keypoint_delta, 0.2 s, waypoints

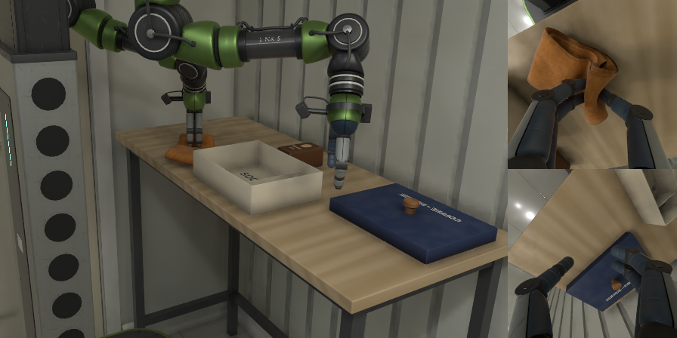R 167 360 1009, 1 98 17, 9 -17 98, 55, tips 0 -36 146, 12 35 146, -12 36 146. L -143 457 1482, 0 100 -1, -10 1 100, 9, tips 0 13 144, 12 -14 146, -12 -13 145. Base. Camera 497, 1 34 94, 100 -3 0

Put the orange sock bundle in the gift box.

R500500500500499504499501496i500500500m500500500 L501478499502500477501498496t500495498i500503499m500504499 B500500500
